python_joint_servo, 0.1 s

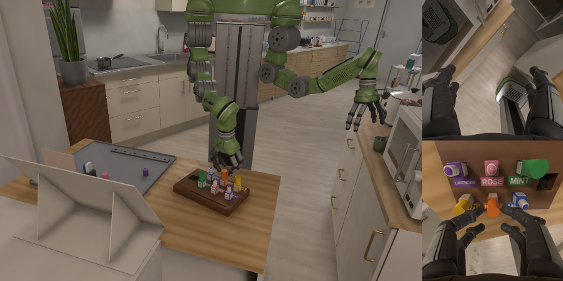R joints -15 15 47 39 135 138 -93, 543 -38 100, -15 9 -99, -53 -85 1, 32, tips 18 -24 146, 18 24 147, -18 23 146, -18 -23 146. L joints 45 -15 81 62 70 -159 141, 391 510 253, 15 15 -98, 46 -89 -6, 126, tips 18 74 147, 18 -74 147, -18 -74 147, -18 74 147. Torso joints 808. Base. Camera 1491 -75 672, -90 -3 -43, -5 100 4
right.servo_j([-0.269, 0.267, 0.818, 0.680, 2.357, 2.404, -1.623])
right.gripper.move(0.032)
right.move_thumb(0.018, -0.024, 0.146)
right.move_index(0.018, 0.024, 0.147)
right.move_middle(-0.018, 0.023, 0.146)
right.move_ring(-0.018, -0.023, 0.146)
left.servo_j([0.793, -0.262, 1.420, 1.087, 1.213, -2.767, 2.460])
left.gripper.move(0.126)
left.move_thumb(0.018, 0.074, 0.147)
left.move_index(0.018, -0.074, 0.147)
left.move_middle(-0.018, -0.074, 0.147)
left.move_ring(-0.018, 0.074, 0.147)
torso.move(0.808)
base.move(0.000, 0.000, 0.000)

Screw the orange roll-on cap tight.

right.servo_j([-0.269, 0.267, 0.817, 0.681, 2.358, 2.404, -1.620])
right.gripper.move(0.022)
right.move_thumb(0.018, -0.020, 0.146)
right.move_index(0.018, 0.018, 0.146)
right.move_middle(-0.018, 0.019, 0.146)
right.move_ring(-0.018, -0.019, 0.146)
